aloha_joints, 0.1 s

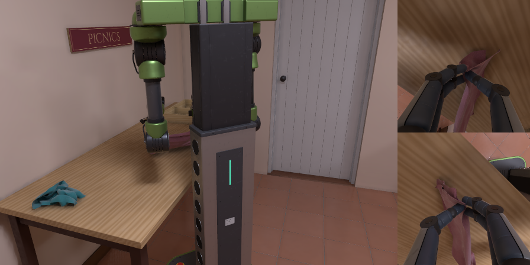R joints -20 -10 121 -15 -74 -159, 438 -121 118, 0 0 -100, -100 4 0, 0, tips 0 -7 144, 12 5 147, -12 6 145. L joints -17 -11 122 -13 -73 -162, 438 135 119, 0 0 -100, 100 3 0, 0, tips 0 10 144, 12 -3 146, -12 -2 146. Torso joints 708. Base. Camera -1133 547 726, 86 -37 -34, -41 -91 -3
[-0.301, -0.187, 2.130, -0.222, -1.281, -2.819, 0.00, 0.000, 0.010, 0.144, 0.012, -0.003, 0.146, -0.012, -0.002, 0.146, -0.346, -0.177, 2.116, -0.254, -1.287, -2.771, 0.00, 0.000, -0.007, 0.144, 0.012, 0.005, 0.147, -0.012, 0.006, 0.145, 0.708, 0.000, 0.000, 0.000]

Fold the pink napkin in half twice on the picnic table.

[-0.306, -0.160, 2.179, -0.220, -1.359, -2.833, 0.00, 0.000, 0.000, 0.140, 0.012, 0.006, 0.142, -0.012, 0.007, 0.142, -0.338, -0.153, 2.168, -0.245, -1.361, -2.799, 0.00, 0.000, 0.002, 0.140, 0.012, -0.006, 0.142, -0.012, 0.001, 0.142, 0.708, 0.000, 0.000, 0.000]
